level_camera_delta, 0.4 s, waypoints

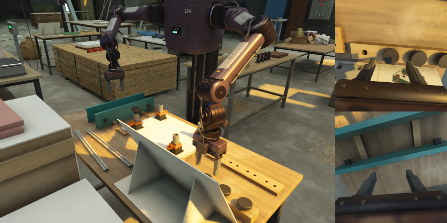R -309 475 1342, 0 100 0, -83 0 -56, 68. L 145 523 674, 0 100 0, 67 0 -74, 68. Base. Camera 625, 0 42 91, 100 -1 0

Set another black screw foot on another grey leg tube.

R500500500 L499547500500500500500 B500500500
